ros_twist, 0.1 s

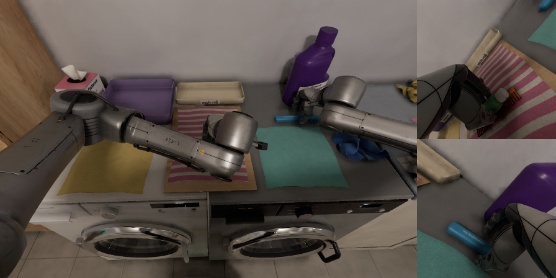R 700 -341 38, 10 0 -99, 99 2 10, 45, tips 14 20 134, 25 81 135, 7 82 135, -11 83 131. L 553 -14 49, 8 29 -95, -99 -4 -10, 21, tips 15 -29 134, 25 -65 136, 6 -66 135, -12 -60 131. Base. Head 0 49. Camera 134 -2 552, 66 0 -76, 0 -100 0

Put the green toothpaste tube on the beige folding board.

right_twist: {linear: {x: 0.001, y: 0.000, z: -0.014}, angular: {x: 0.00, y: 0.00, z: 0.00}}
right_gripper: {position: 0.045}
right_thumb: {thumb_x: 0.000, thumb_y: 0.000, thumb_z: 0.000}
right_index: {index_x: 0.000, index_y: 0.000, index_z: 0.000}
right_middle: {middle_x: 0.000, middle_y: 0.000, middle_z: 0.000}
right_ring: {ring_x: 0.000, ring_y: 0.000, ring_z: 0.000}
left_twist: {linear: {x: 0.001, y: 0.003, z: -0.012}, angular: {x: 0.00, y: 0.00, z: 0.00}}
left_gripper: {position: 0.006}
left_thumb: {thumb_x: 0.000, thumb_y: 0.000, thumb_z: 0.000}
left_index: {index_x: 0.000, index_y: 0.000, index_z: 0.000}
left_middle: {middle_x: 0.000, middle_y: 0.000, middle_z: 0.000}
left_ring: {ring_x: 0.000, ring_y: 0.000, ring_z: 0.000}
cmd_vel: {linear: {x: 0.000, y: 0.000}, angular: {z: 0.00}}
head: {pan: 0.00, tilt: 0.00}
